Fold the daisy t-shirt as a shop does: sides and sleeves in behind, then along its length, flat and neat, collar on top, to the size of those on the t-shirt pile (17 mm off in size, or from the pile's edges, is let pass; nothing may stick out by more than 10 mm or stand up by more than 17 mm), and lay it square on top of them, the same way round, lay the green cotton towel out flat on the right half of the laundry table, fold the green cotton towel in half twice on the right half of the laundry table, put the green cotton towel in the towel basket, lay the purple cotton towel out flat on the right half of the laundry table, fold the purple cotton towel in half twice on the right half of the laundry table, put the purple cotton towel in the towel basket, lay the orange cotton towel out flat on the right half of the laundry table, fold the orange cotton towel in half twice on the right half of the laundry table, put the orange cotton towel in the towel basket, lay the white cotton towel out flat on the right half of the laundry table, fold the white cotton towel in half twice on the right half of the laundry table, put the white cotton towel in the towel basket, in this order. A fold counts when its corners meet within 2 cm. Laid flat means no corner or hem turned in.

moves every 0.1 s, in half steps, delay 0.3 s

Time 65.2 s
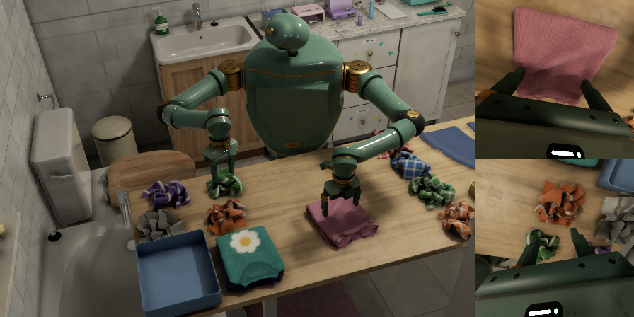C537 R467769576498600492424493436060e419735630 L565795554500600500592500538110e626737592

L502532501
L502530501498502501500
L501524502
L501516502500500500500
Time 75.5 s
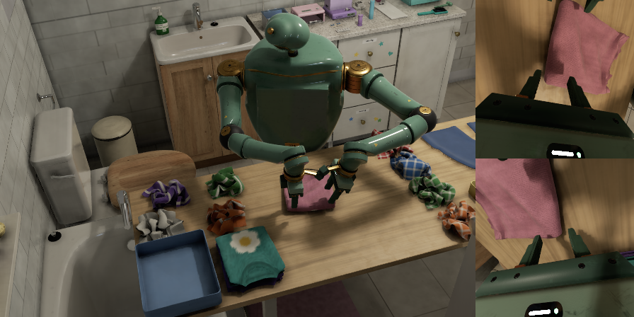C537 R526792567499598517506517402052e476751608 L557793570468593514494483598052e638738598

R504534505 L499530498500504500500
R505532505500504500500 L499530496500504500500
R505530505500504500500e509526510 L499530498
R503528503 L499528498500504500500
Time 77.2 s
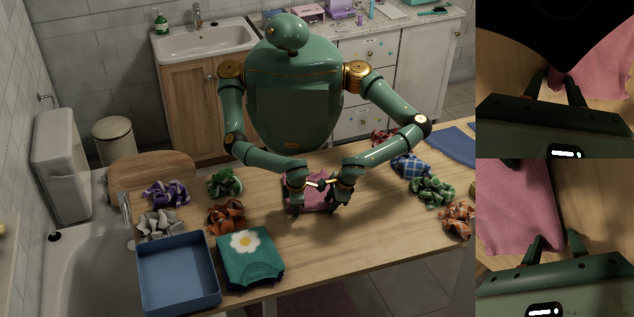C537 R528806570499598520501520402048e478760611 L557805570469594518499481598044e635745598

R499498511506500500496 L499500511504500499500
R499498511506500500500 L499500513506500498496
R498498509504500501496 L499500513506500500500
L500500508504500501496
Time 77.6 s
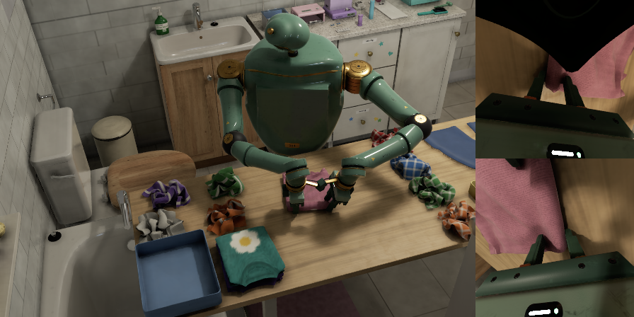C537 R528806572500597523501523403040e478760611 L557805572469593522499477597036e635745598

R501498504502500499496
L500500500500500500496
R500500500500500500496
R500500500 L500500500498500501496
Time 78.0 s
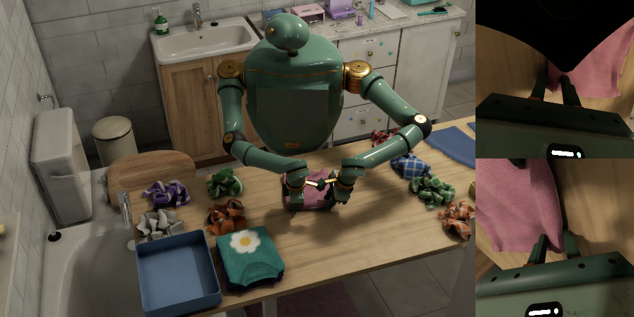C537 R527806573499597526501526403032e477759611 L557805574469592525499474596029e635745598

R500500500500500500496
L500500500500500500496
R501500502500500500496
L500500500500500500496
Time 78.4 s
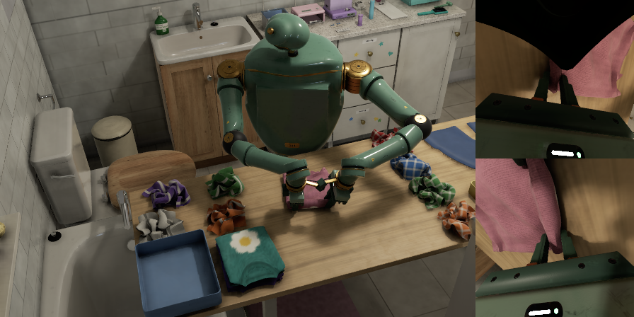C537 R528805574499596526501526404024e478759611 L557805574469592525499474597021e635745598

R498500501500500500496
R498500501 L501502502500500500496
R500500500500500500496
L501502502499500498497
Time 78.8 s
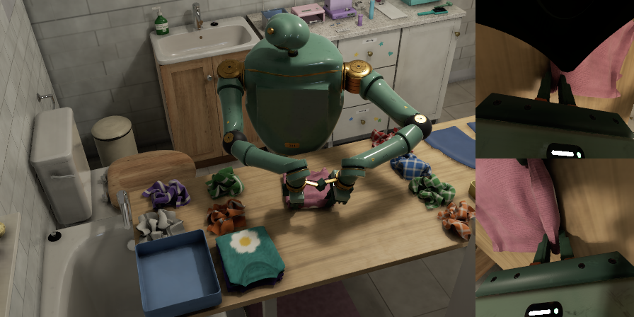C537 R528805574499596527501527404014e478759611 L557805574469592525499474596015e635745598

R501500502498500501497
L499502502500500500497
R498502501500500500497
L500504500
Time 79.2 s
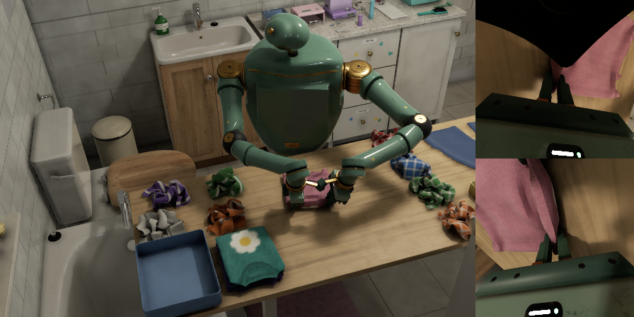C537 R528805573499596527501527404012e478759611 L557805574469592525499474596011e635745598

hold
L501504502500500500497
L501504502500500500505
hold
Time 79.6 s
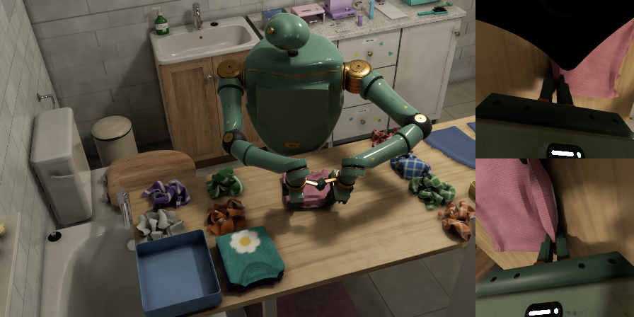C537 R527805574499596526501526404008e477759611 L557805574469592525499474596009e635745598

hold
hold
L501504502500500500490
hold
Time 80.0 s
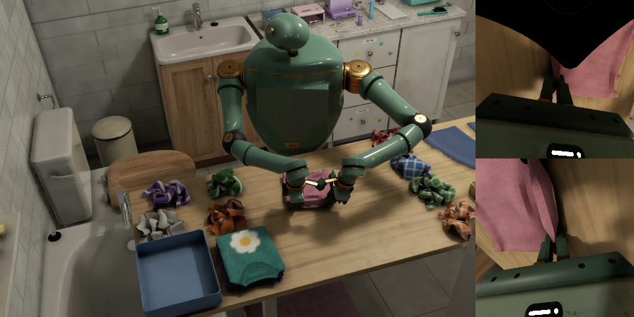C537 R527805574499596526501526404008e477759611 L557805574469592525499474596009e635745598

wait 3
R500500500 L500502500
R499490502 L499492502
R497476505 L499478504
R500458508 L500458508
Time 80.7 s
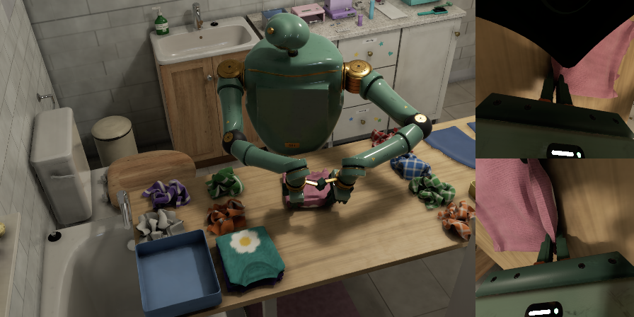C537 R527805574499596526501526404008e477759611 L557805574469592525499473596007e635745598

R504442513 L501444512
R502436516498500499500 L500438516496500499500
R499440517494500500500 L499440519494500500500
R499442519494500500500 L498440521494500500500
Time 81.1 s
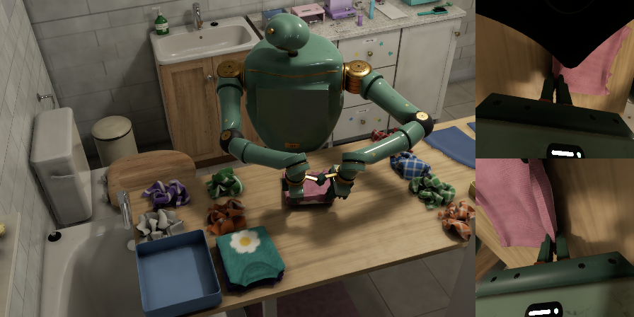C537 R528799575499597526501526403008e475756610 L557798575469592525499474597007e636742598

R500444521494500500500 L500442521494502500500
R500444516494500500500 L501442518494502500500
R501442512494500500500 L498440515494500500500
R501438510492500500500 L497438511492500500500
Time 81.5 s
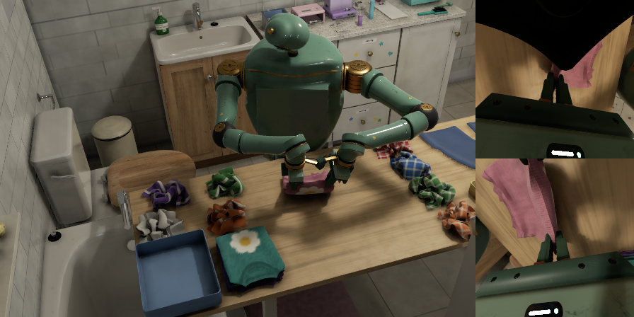C537 R528786578500598521501521402008e470747607 L557785579469593520499479598007e639736599

R498438507490500501500 L498438507489500499500
R497440505487500499500 L500438506487500499500
R496440507487500499500 L498436507485500500500
R493438506485500500500 L497434505485500500500
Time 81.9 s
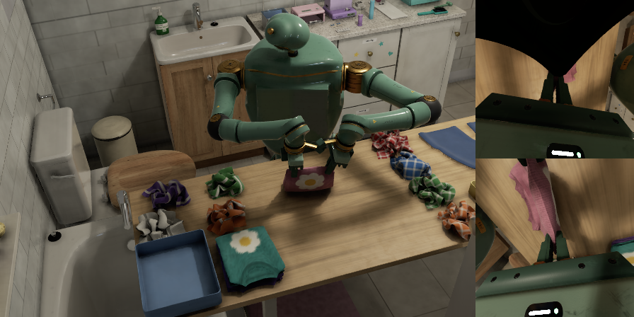C537 R528773581500599515501515401008e466738606 L557773582469594514499485599007e641729599

R493438504485500500500 L494436502485500498500
R494438500481500499500 L493440498481500499500
R492440494479498500500 L492444492479500500500
R489442482477498500500 L489446484477498500500
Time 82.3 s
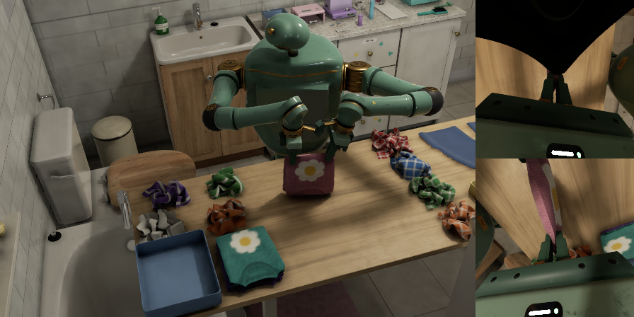C537 R527760582500600505501505400008e463727606 L556759582469595504499495600007e641721600

R485446469477498500500 L485448475477496498500
R481454462477496500500e484474509 L478452467477496498500
R478458458477496498500e483484507 L474456458475498499500
R475466455475496499500e482508503 L469468457473496499500
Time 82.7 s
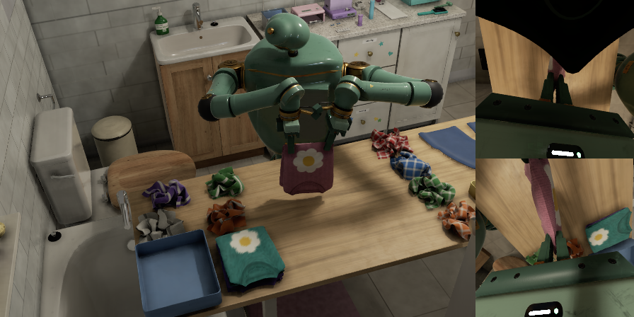C537 R525748579500599489502489401008e460718608 L554747580470595489498510599007e640714601

R471474450472494497500 L467476455471494500500
R467482447472494497500 L466484451471494500500
R465486448474494497500 L467488449473494499500
R464488446475494499500 L469492448477494498500
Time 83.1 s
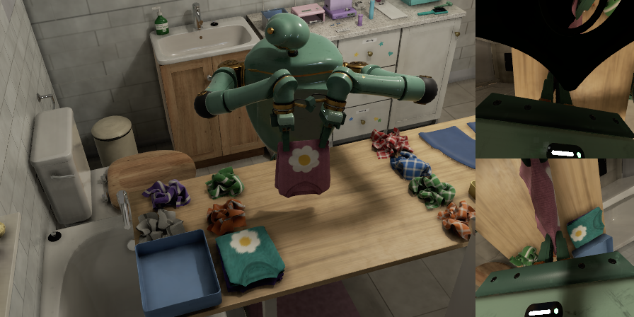C537 R520740570501596472505472404008e457715609 L548739571471592472495528596007e634708598

R466490445477496498500 L468494447477494498500
R468492445479496498500e498552499 L468496447479494498500
R468494447481496499500e502552499 L470496452481496497500
R476496457485496500500 L475496463483498499500
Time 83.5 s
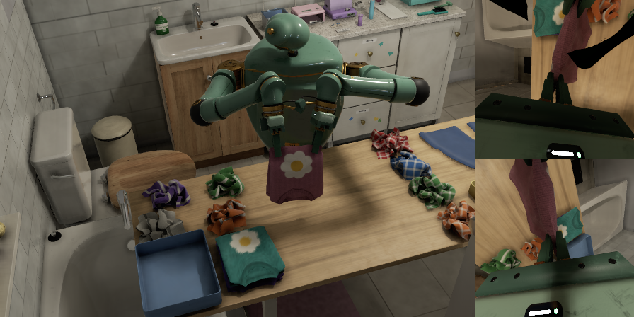C537 R512737558505589455509455411008e453723609 L541737560474585455492545589007e626707595

R486498471487498499500 L483498476487498499500
R494498487 L493500490
hold
L501498502498500501500
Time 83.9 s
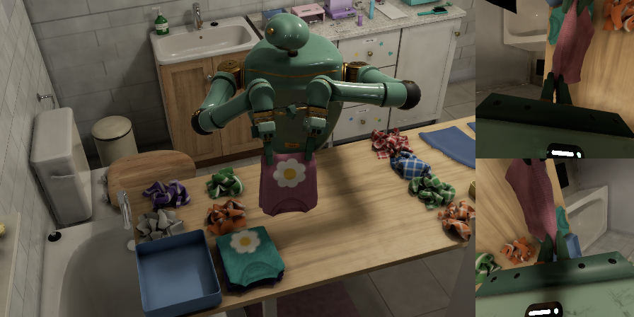C537 R506736548507584445511445417008e453733609 L535736551476579444490556582007e618708592

hold
hold
hold
hold
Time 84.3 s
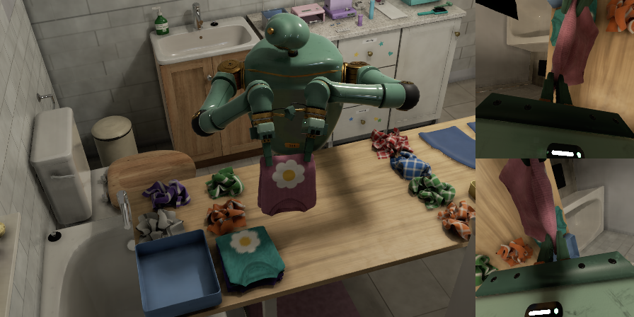C537 R505736547507582444511443418008e453734609 L534736550477578442490557581007e617708591

hold
hold
hold
hold
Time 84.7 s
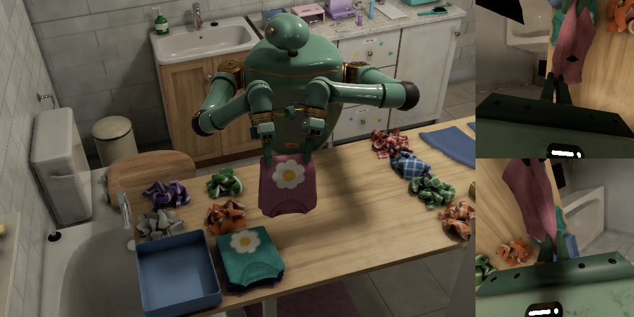C537 R505736547507582444511443418008e453734609 L534736550477578442490557581007e617708591

hold
hold
hold
hold
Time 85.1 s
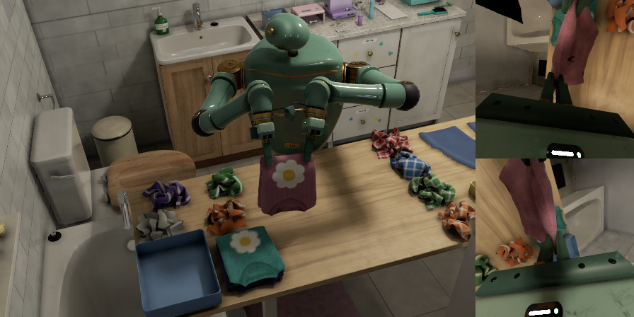C537 R505736547507582444511443418008e453734609 L534736550477578442490557581007e617708591

hold
hold
hold
hold
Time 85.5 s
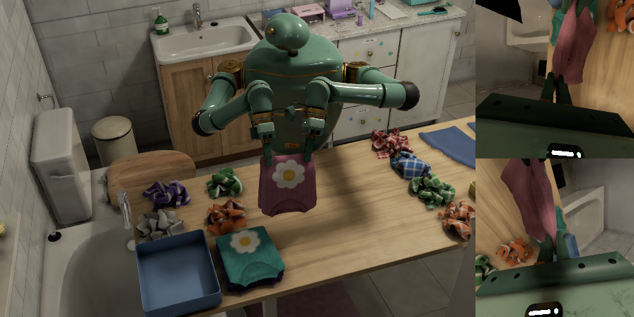C537 R505736547507582444511443418008e453734609 L534736550477578442490557581007e617708591

hold
hold
hold
hold
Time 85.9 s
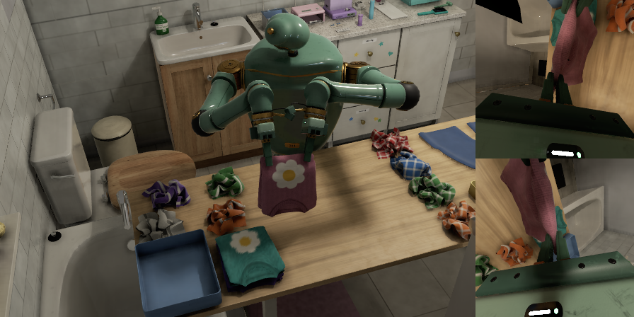C537 R505736547507582444511443418008e453734609 L534736550477578442490557581007e617708591

hold
hold
hold
hold
hold
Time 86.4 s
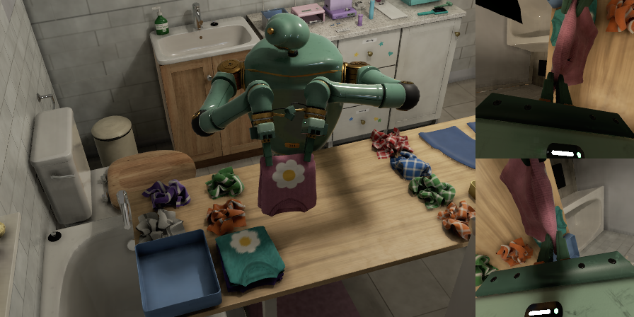C537 R505736547507582444511443418008e453734609 L534736550477578442490557581007e617708591

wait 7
R493498491496498499500 L494498493496498499500
R486498479494498500500 L487498483494498500500
R477500469491498498500 L480498472489498499500
R475502461487498497500 L476496467487498497500
R474502459485498498500 L474496466485498498500
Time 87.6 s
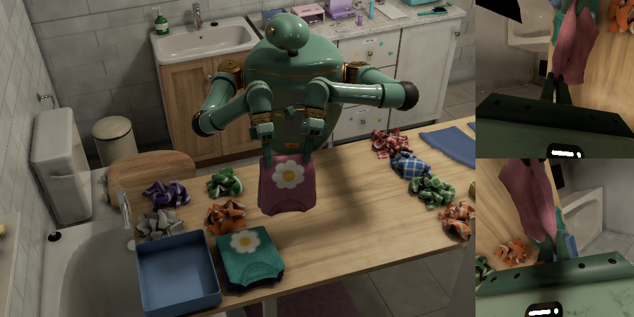C537 R505736545508581442511442419008e453735609 L533736549477577441489559580007e617708591

R474500458485498498500 L473498464485498498500
R474498458485498498500 L473500464485498498500
R474500458485498498500 L471498462485498498500
R474500458482498497500 L471498462483498499500
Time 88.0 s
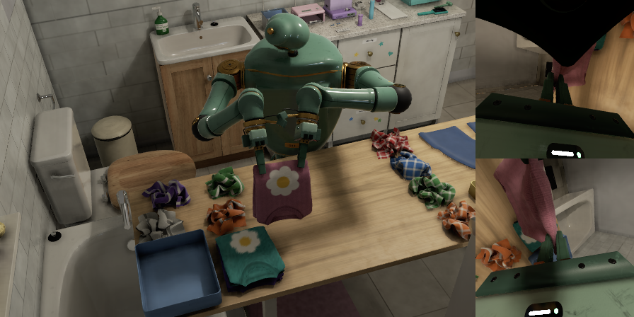C537 R499736537510576436511435425008e452740610 L528736541479572434489565575007e611709589

R474500458482498497500 L473498462483498499500
R476500457482498497500 L477498461482498497500
R476498459482498497500 L479496460482496497500
R476496459482496497500 L476496459481496499500
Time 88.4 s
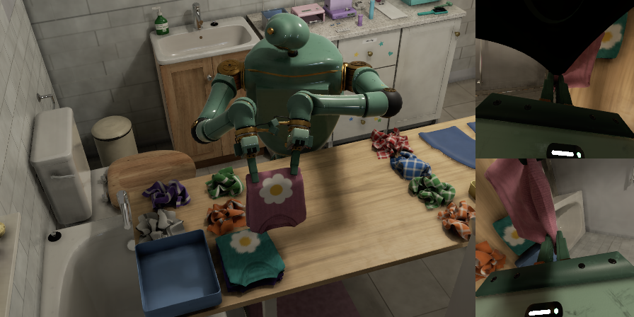C537 R493737527512569428511427432008e451744611 L522736533481565427489573568006e603712588

R477496456481496497500 L476498459481498499500
R481498455482498497500 L480500458482498497500
R484498459482498497500 L482500459482498497500
R487498460484498496500 L482498459483498499500e469504500
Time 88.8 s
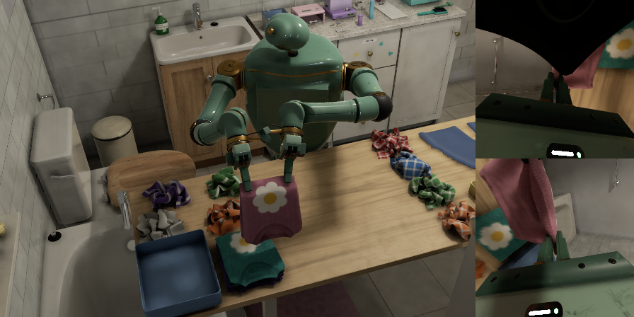C537 R488737517516558420511419443008e449747612 L516736523485555418489581557006e594715587

R487500460485498498500 L482498459485498498500
R488500458487498497500 L482498459487500497500
R488500458486498496500 L483502461484500496500
R489500460484500496500 L485504463484498496500
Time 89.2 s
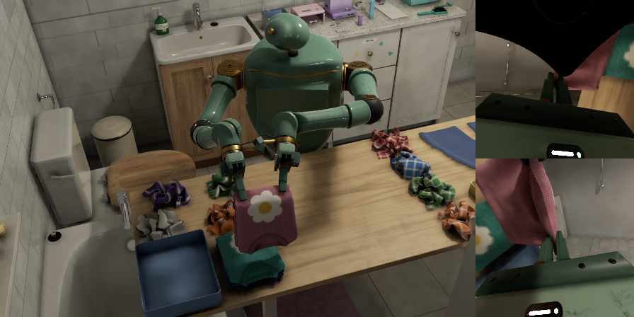C537 R484737509518550415510413451008e450747612 L513736515487547413490587549006e589716587

R489500461484500496500 L487504462485498498500
R489502461482498495500 L489504461482498497500
R487504462482498495500 L489504461481500497500
R488506466482498497500 L490506465482500497500
